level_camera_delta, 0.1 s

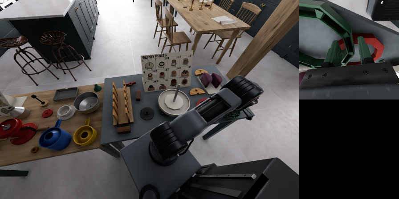R 541 703 377, -14 99 0, -71 -10 -70, 38. Base. Camera 1522, 0 82 57, 100 0 0

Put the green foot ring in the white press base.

R500505500500500500500
